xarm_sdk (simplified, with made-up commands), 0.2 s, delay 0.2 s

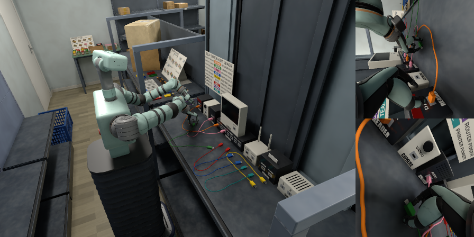R 510 96 13, -8 -23 -97, 94 -34 0, 18, tips 13 18 104, 13 60 105, 6 37 61. L 585 270 89, 66 0 -75, 0 100 0, 14, tips 14 -20 104, 13 -58 106, 6 -36 62. Base. Camera -10 -1087 882, 27 80 -53, 93 -36 -7
right.set_servo_cartesian([509.6, 95.8, 13.1, -179.8, 14.0, 70.4])
right.set_gripper_position(191)
right.move_thumb(13.3, 17.8, 104.2)
right.move_index(13.0, 60.4, 105.3)
right.move_middle(5.7, 36.6, 61.4)
left.set_servo_cartesian([584.5, 270.4, 88.6, -179.7, 41.2, -179.7])
left.set_gripper_position(148)
left.move_thumb(13.6, -20.3, 104.1)
left.move_index(13.2, -57.8, 105.5)
left.move_middle(5.5, -36.3, 62.4)
base.move(0.0, 0.0, 0.0)

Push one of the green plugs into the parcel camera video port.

right.set_servo_cartesian([508.8, 93.0, 26.8, -179.8, 14.0, 70.4])
right.set_gripper_position(189)
right.move_thumb(12.4, 18.3, 104.2)
right.move_index(13.0, 60.2, 105.3)
right.move_middle(4.7, 36.5, 61.9)
left.set_servo_cartesian([584.7, 270.3, 88.5, -179.8, 41.2, -179.8])
left.set_gripper_position(154)
left.move_thumb(13.8, -20.5, 104.0)
left.move_index(13.1, -57.7, 105.5)
left.move_middle(5.5, -36.2, 62.4)
